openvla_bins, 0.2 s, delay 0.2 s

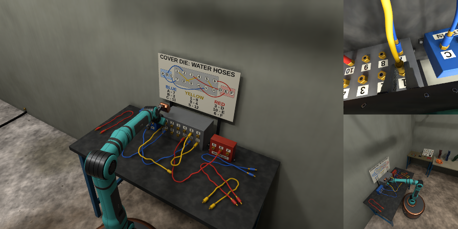R -61 75 1819, 32 39 86, -84 -31 45, 17. Base. Camera 1220, 0 -82 -57

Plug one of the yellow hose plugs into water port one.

129 127 129 128 128 128 1 128 128 128
